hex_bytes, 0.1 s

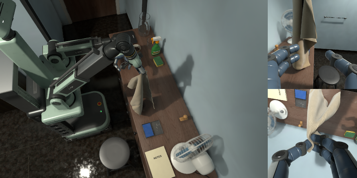R 44 813 514, 38 92 -5, -43 22 87, 0, tips 0 -8 143, 12 5 146, -12 3 146. L -73 1045 690, 30 12 -95, -95 0 -31, 54, tips 0 36 145, 12 -35 146, -12 -35 146. Camera 2134, 0 89 45, 100 0 0

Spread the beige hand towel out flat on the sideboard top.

7AD7E87958017F7809FFF80080080080080080080080080087C7E57E180080080090D800800800800800800800800800
